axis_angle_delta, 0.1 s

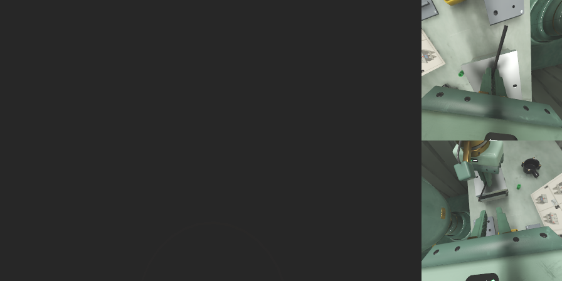R 420 -104 268, 0 71 -71, 100 0 0, 22. L 415 48 185, 0 0 -100, -88 47 1, 4. Base. Camera 265 -479 287, 26 92 -27, 95 -29 -7

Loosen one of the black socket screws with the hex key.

left position: 0.1 0.0 -0.2; gripper: 0.0
base: 0.0 0.0 0.0
